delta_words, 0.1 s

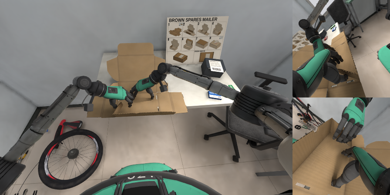R -18 520 384, -3 100 -4, -100 -3 -3, 96, tips 16 -9 122, 21 104 125, 4 107 125, -12 107 122, -28 104 102. L -112 486 306, 10 99 2, -97 10 -22, 47, tips 15 -15 125, 21 -77 125, 4 -77 125, -12 -78 122, -27 -80 109. Base. Head -5 48. Camera 536, 1 80 60, 100 -1 0

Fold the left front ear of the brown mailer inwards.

R right 2 down 8 near 3 tipnear 1 ccw 1 tipright 1 close 11t499501501i500502499m502494501r500500500l500500500 L right 8 down 3 near 5 cw 3 close 4t500497500i500500500r500500500l500500500 B500500500
